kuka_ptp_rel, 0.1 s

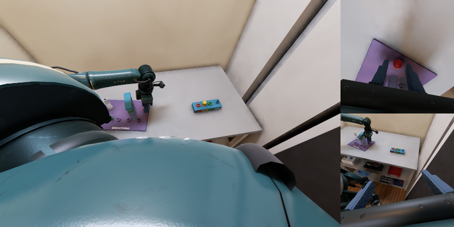R joints -18 49 73 133 -58 102 -38, 254 -339 389, 48 66 -58, 87 -44 22, 110. L joints 33 62 -53 103 -118 91 -6, 367 369 40, -15 13 -98, -66 -75 0, 40. Torso joints 460. Base. Head 32 56. Camera 90 38 576, 48 30 -82, 52 -85 0

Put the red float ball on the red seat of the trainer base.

L: PTP_REL {A1 -0.29, A2 -0.09, A3 -0.17, A4 -0.29, A5 -0.24, A6 -0.47, A7 -0.06}
L: GRIP(13.8)
